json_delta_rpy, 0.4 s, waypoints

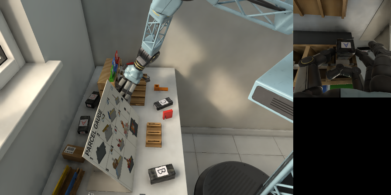R 780 353 117, 34 46 -82, -75 66 6, 57, tips 0 -33 172, 30 87 178, 0 47 180, -30 -25 119. Base. Camera 17 814 840, 57 -48 -67, -65 -76 0

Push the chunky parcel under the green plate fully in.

{"arm": {"position": {"x": -40.3, "y": -37.3, "z": -4.7}, "rotation": {"roll": -1.9, "pitch": -2.6, "yaw": -2.0}, "grip": 0.42, "thumb": {"thumb_x": 0.0, "thumb_y": -7.4, "thumb_z": 4.0}, "index": {"index_x": 0.0, "index_y": -0.8, "index_z": 0.0}, "middle": {"middle_x": 0.0, "middle_y": 1.6, "middle_z": -1.5}, "ring": {"ring_x": 0.0, "ring_y": -0.2, "ring_z": 0.2}}, "base": {"forward": -0.1, "left": 0.0, "turn_left": 0.0}}
